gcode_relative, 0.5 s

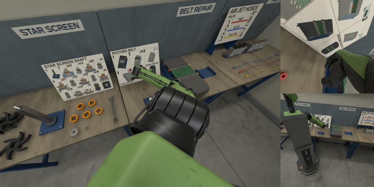R 307 -586 80, -62 -20 -76, 36 -93 -5, 34, tips 15 23 124, 23 72 125, 6 71 125, -10 40 66. Base. Head -56 56. Camera 90 -59 697, 31 -46 -83, -83 -56 0

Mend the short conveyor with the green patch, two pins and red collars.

G91 G1 X12.7 Y28.7 Z-6.4 A-1.8 B-13.5 C-12.9 S33.5
